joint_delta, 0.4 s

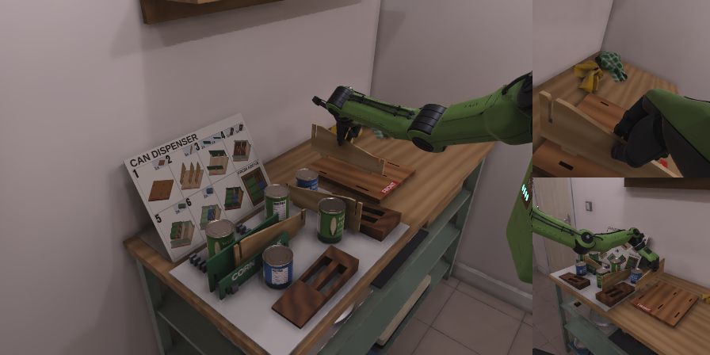R joints 32 49 48 -77 92, 454 -713 966, 17 -13 -98, -41 -91 5, 1, tips 15 39 124, 24 54 126, 5 54 125, -10 35 63. Torso joints 794. Base. Camera 302 475 1541, 29 -81 -52, -95 -32 -2

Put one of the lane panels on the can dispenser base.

R501503509489498499t502519493i498491496m500490495r500501499 T452 B500500500
